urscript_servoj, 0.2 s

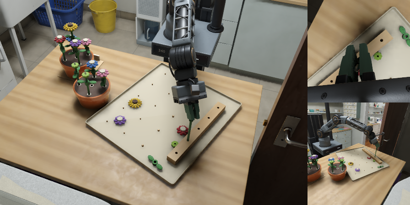R joints -16 47 59 22 40 143, 715 235 171, 48 39 -79, 64 -77 0, 7. Torso joints 509. Base. Camera 1383 331 898, -66 -23 -71, -34 94 2
servoj([-0.2788, 0.8265, 1.0310, 0.3908, 0.6986, 2.5022])
rq_move(236)
set_torso([0.509])
set_base([0.000, 0.000, 0.0000])

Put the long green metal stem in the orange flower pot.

servoj([-0.2755, 0.8031, 0.9947, 0.3682, 0.7545, 2.5308])
rq_move(255)
set_base([0.000, 0.000, -0.0001])
